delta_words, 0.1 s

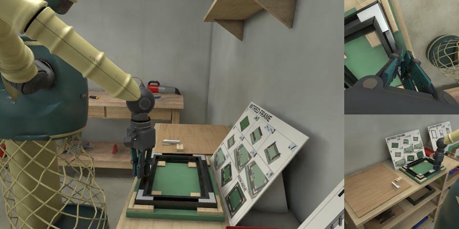R -91 363 664, 0 100 0, -78 0 63, 8. Camera 1294, 1 25 97, 100 -3 0

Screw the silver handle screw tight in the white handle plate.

R left 3 down 1 away 2 cw 11 tipleft 1 open 15
